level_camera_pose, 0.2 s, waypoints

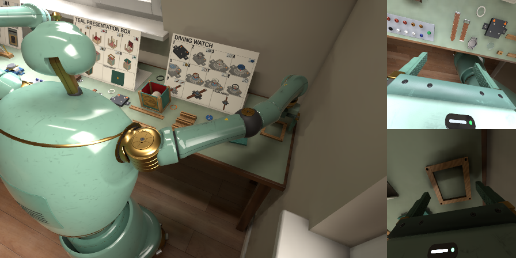R 384 704 648, 0 100 0, 90 0 -43, 110. L -562 540 812, 0 100 0, 91 0 -42, 110. Base. Camera 749, 1 76 65, 100 -2 0
R596676412500600500590500457110 L359635453500600500591500458110 B500500500

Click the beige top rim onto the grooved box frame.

R596677412500600500590500457110
